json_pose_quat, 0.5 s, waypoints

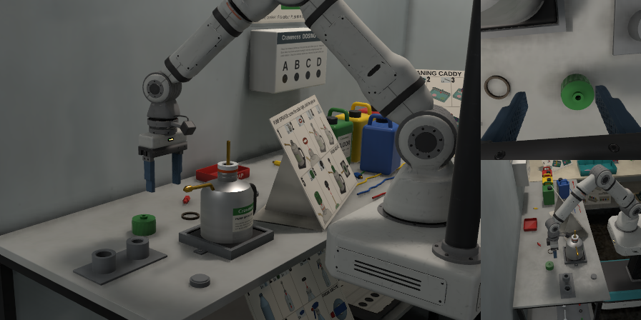R 593 201 886, -1 0 -100, -1 100 0, 73. Base. Camera -383 1139 1309, 60 -75 -26, -78 -63 2
{"arm": {"position": [0.593, 0.201, 0.886], "rotation": [0.004, 0.003, -1.000, -0.001], "gripper": 0.073}, "base": [0.000, 0.000, 0.000]}

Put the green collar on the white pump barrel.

{"arm": {"position": [0.637, 0.227, 0.821], "rotation": [0.000, 0.003, -1.000, 0.000]}}
